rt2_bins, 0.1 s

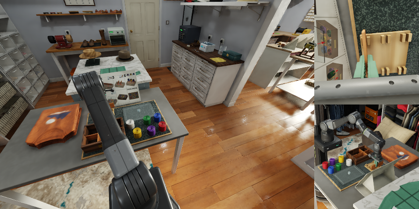R 762 122 78, 0 0 -100, -100 0 0, 5. Base. Camera -87 -27 728, 72 -25 -65, -33 -94 0

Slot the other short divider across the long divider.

0 128 128 135 128 128 128 255 128 128 128
